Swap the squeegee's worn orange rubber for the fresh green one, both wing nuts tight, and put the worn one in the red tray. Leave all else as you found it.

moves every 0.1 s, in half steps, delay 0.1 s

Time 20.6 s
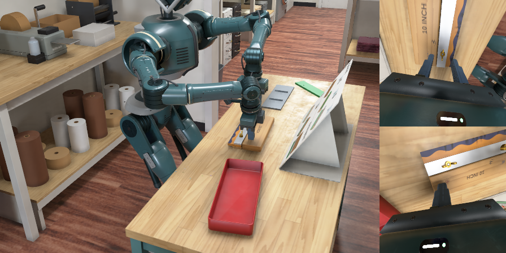C527 R552680571507596526536473589000e471629558 L555677620499600501409499542044e572606689

R500512500 L498522501
R500512500 L500522500
R502510499 L500520500
R501506497 L500512500
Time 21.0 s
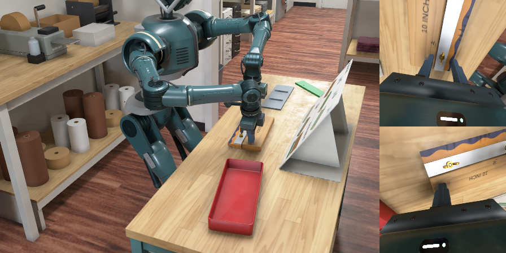C527 R552682571507596526536473589000e471630558 L555681620500600501408499540044e572608689

hold
L502502499
hold
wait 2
L503502497500500500479
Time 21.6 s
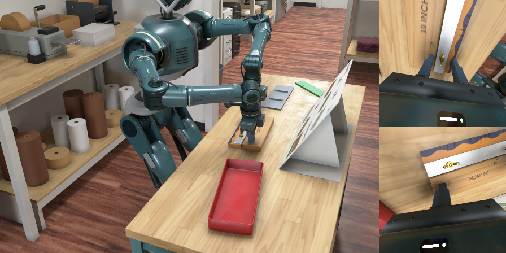C527 R552682571507596526536473589000e471630558 L555683620500600501408499540044e573608689

L505502496500500500460
L503502497500500500460
hold
hold
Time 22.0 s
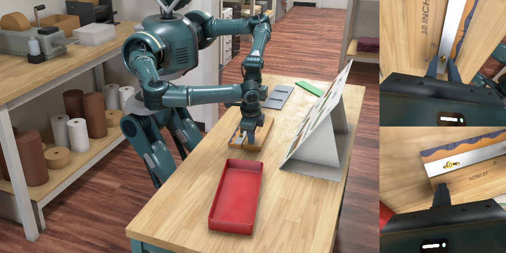C527 R552682571507596526536473589000e471630558 L556683620500600501408499540014e572609688

hold
hold
hold
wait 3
L502500499500460500500e497490499
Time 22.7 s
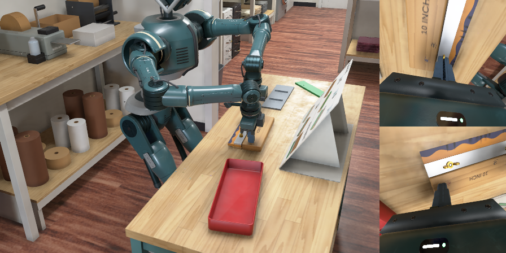C527 R552682571507596526536473589000e471630558 L556683620500600500408499540003e572609689

L502500499500420500500
L502500499500404500500
L502500499500404500500
L502500499500404500500
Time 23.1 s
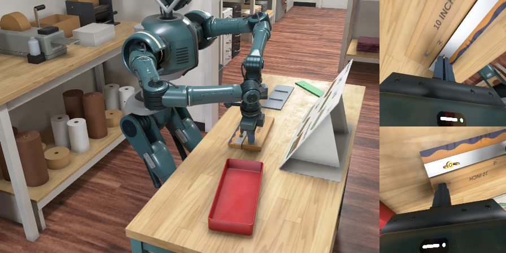C527 R552682571507596526536473589000e471630558 L554683619499600500401499484003e572606688

L501500502500404500500
L501500502500406500500e492478497
L501500502502406499500
L501500502502404499500
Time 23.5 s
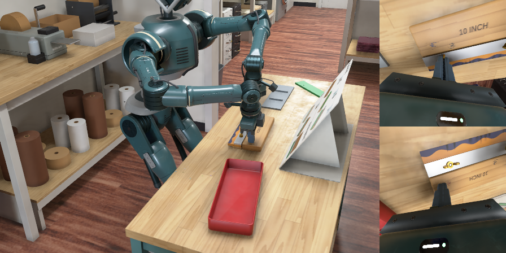C527 R552682571507596526536473589000e471630558 L554683618499600499436499423003e570602688

L503500501502404499500
L503500501500404500500
L503498501500404500500
L500498500502404499500
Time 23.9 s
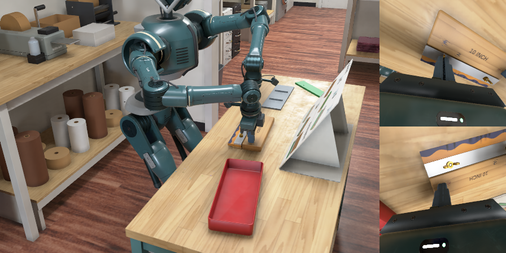C527 R552682571507596526536473589000e471630558 L555683616500600499512499401003e569599687

L500498500502404499500
L498498501500406500500
L500498500500412500500
L500498500500444500500
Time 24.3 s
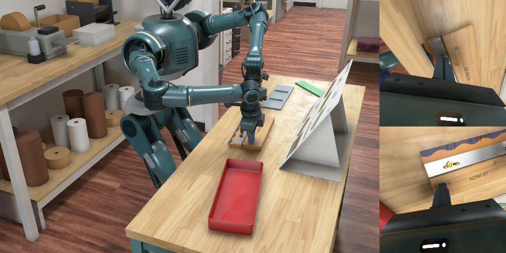C527 R552682571507596526536473589000e471630558 L556683615500600499573499432003e566595686

L499498498500480500500
hold
hold
L500498500500500500540
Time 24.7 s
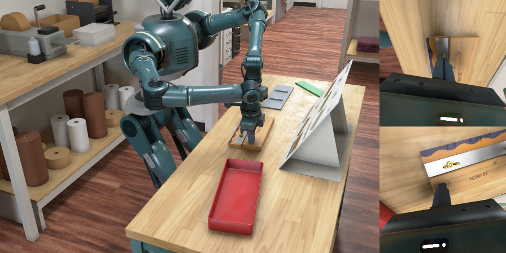C527 R552682571507596526536473589000e471630558 L556683615500600499579499438003e566595686

hold
hold
hold
hold
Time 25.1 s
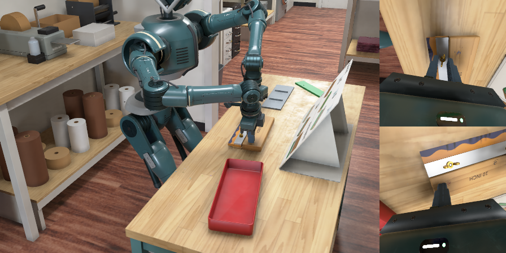C527 R552682571507596526536473589000e471630558 L556682615500600499579499438036e566594686

hold
hold
hold
L499502498500524500500
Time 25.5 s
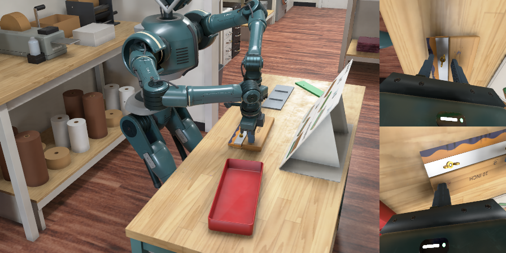C527 R552682571507596526536473589000e471630558 L556682615500600499579499438043e566594686

L501502497500566500500
L502502499500594500500
L503502501502602499500
L500500500502604499500
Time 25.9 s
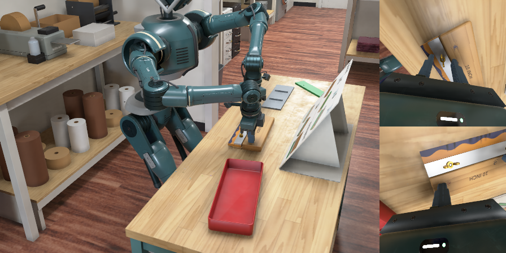C527 R552682571507596526536473589000e471630558 L555683616500600500529500404043e568598687

L499500498500604500500
L501500497500604500500
L502500499500604500500
L500502500500604500500
